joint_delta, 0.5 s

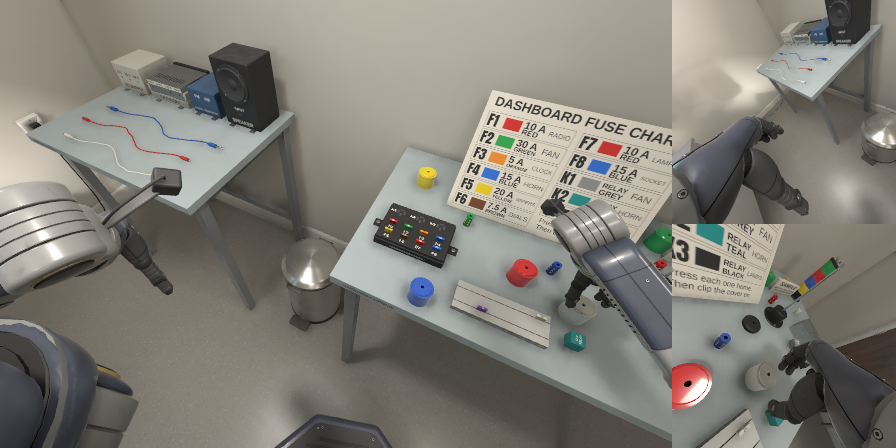R joints 63 57 -81 95 17 -114 86, 439 -419 85, -17 -8 -98, 25 -97 4, 46, tips 15 16 125, 23 77 126, 7 77 125, -10 40 66, -21 39 59. L joints 92 85 -68 144 66 -110 97, 303 336 233, 8 -5 -100, -58 -82 0, 96, tips 15 12 123, 21 -106 124, 4 -106 125, -13 -107 122, -28 -104 102. Torso joints 569. Base. Camera 108 13 626, 62 11 -77, 17 -99 0

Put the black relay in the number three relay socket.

R556563502364562487545499t500500500i500499500m500500500r500500500l500500500
